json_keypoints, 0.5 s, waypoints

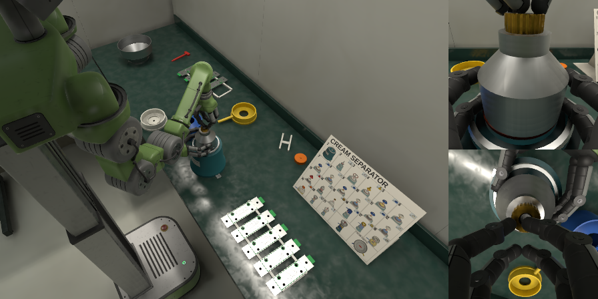R 468 47 1045, 1 -1 -100, -47 88 -1, 5, tips 18 -15 146, 18 6 145, -18 5 147, -18 -10 149. L 441 40 957, 99 -13 -11, -13 -99 1, 82, tips 18 50 146, 18 -48 146, -18 -50 146, -18 49 146. Base. Camera 58 -735 1919, 34 54 -77, 83 -55 -2
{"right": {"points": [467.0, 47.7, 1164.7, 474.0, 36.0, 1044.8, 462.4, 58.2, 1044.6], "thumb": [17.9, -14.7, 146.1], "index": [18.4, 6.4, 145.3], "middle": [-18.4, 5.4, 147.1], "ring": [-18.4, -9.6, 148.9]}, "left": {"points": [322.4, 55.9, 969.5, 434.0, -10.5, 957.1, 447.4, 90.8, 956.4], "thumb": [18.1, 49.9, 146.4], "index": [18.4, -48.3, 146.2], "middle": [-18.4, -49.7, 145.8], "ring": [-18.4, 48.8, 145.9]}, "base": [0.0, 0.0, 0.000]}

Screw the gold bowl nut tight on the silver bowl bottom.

{"right": {"points": [465.4, 45.0, 1156.0, 469.5, 35.7, 1036.0, 461.5, 54.0, 1036.0], "thumb": [18.8, 1.8, 139.4], "index": [18.4, -15.1, 134.2], "middle": [-18.4, -20.0, 132.7], "ring": [-18.4, 20.5, 132.2]}, "left": {"points": [324.1, 55.0, 970.2, 439.5, 16.9, 958.0, 445.4, 62.0, 958.0], "thumb": [18.6, 27.5, 144.6], "index": [18.4, -14.8, 141.4], "middle": [-18.4, -15.0, 141.3], "ring": [-18.4, 15.1, 141.2]}, "base": [0.1, 0.0, 0.000]}
